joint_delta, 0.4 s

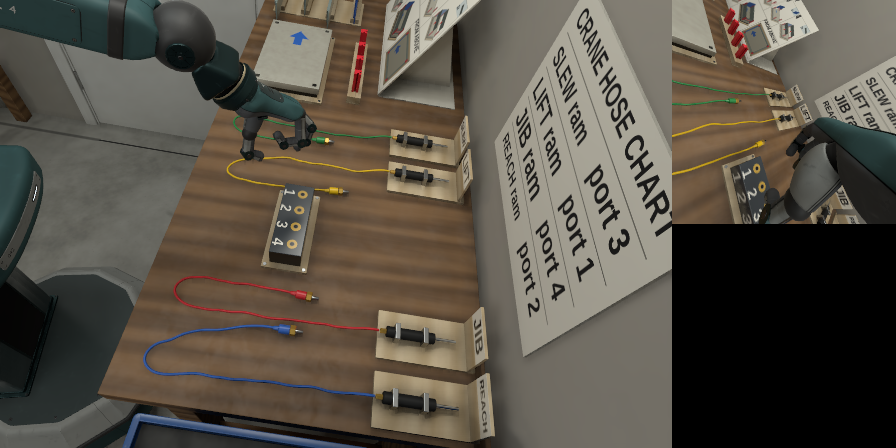R joints -3 11 97 34 -18, 623 35 146, 4 -18 -98, 96 29 -1, 32, tips 16 14 112, 16 78 109, 6 44 74. Torso joints 469. Camera 614 -436 653, 15 55 -83, 99 -9 11

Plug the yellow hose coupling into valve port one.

R482582427478353485t501509494i501489498m500500500
